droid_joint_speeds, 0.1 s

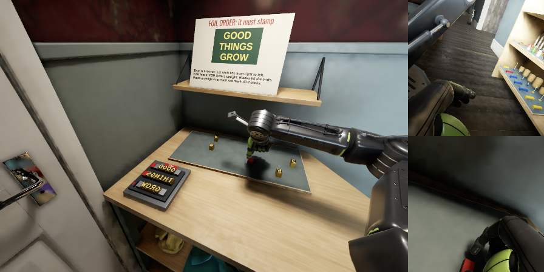R joints 106 73 -103 109 58 -90 103, 482 -441 906, 14 7 -99, 42 -91 -1, 13, tips 15 28 124, 18 67 125, 7 43 72, -10 41 64, -21 40 57. L joints 20 0 128 34 62 67 35, -63 380 402, -65 52 -56, 66 75 -6, 96, tips 15 12 123, 21 -106 124, 4 -106 125, -13 -107 122, -28 -104 102. Torso joints 305. Base. Head -26 31. Camera 101 -41 1298, 77 -38 -51, -44 -90 0

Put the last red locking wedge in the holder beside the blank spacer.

[-0.01, -0.66, -0.09, -0.62, 0.21, -0.70, -0.54, 0.78, 0.000, 0.000, 0.000, -0.012, -0.003, -0.002, 0.000, 0.000, 0.000, 0.000, -0.004, 0.011, -0.001, 0.000, 0.013, 0.00, 0.00, 0.00, -0.01, 0.00, 0.00, 0.00, 0.00, 0.000, 0.000, 0.000, 0.000, 0.000, 0.000, 0.000, 0.000, 0.000, 0.000, 0.000, 0.000, 0.000, 0.000, 0.000, 0.000, 0.000, 0.000, 0.00, 0.00, 0.00]
